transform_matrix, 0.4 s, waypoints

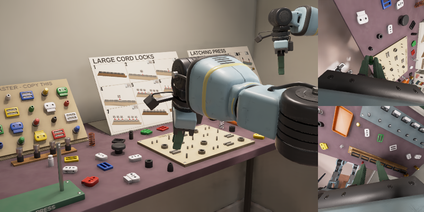R 535 -222 201, -9 -5 -100, 48 -88 0, 30. L 468 462 98, 38 -19 -91, 65 -64 41, 14. Base. Camera -87 1073 397, 69 -68 -24, -70 -71 0
right matrix: 0.874 0.478 -0.088 0.535 0.476 -0.878 -0.045 -0.222 -0.099 -0.002 -0.995 0.201; gripper: 0.030
left matrix: 0.656 0.653 0.378 0.468 0.746 -0.637 -0.193 0.462 0.115 0.409 -0.905 0.098; gripper: 0.014
base: 0.000 0.000 0.000

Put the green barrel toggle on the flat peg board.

right matrix: 0.631 0.767 -0.111 0.566 0.755 -0.641 -0.139 -0.365 -0.178 0.004 -0.984 0.152
left matrix: 0.727 0.679 0.106 0.504 0.685 -0.727 -0.043 0.335 0.048 0.104 -0.993 0.093; gripper: 0.008
